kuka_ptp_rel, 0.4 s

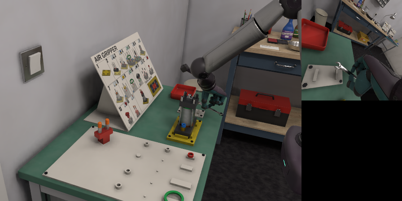R joints 20 31 11 106 -45 66 137, 430 -189 32, 1 0 -100, -49 -87 0, 1, tips 18 34 106, 19 56 108, 7 44 65, -10 42 57, -22 42 52. Torso joints 634. Base. Camera 344 881 588, 27 -85 -46, -94 -33 6

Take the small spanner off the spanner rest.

PTP_REL {A1 1.50, A2 -0.48, A3 -0.32, A4 1.02, A5 5.53, A6 3.20, A7 6.25}
GRIP(0.0)
